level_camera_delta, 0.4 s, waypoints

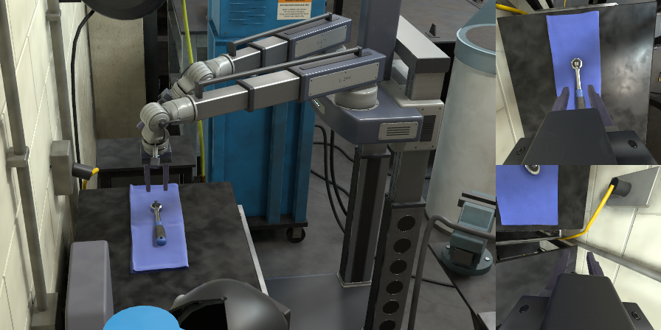R -274 948 1858, -68 72 -13, -71 -69 -13, 33. L -218 1011 1633, -3 98 17, 98 0 18, 36. Camera 1137, 2 50 87, 100 -4 0

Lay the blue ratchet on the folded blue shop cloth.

done
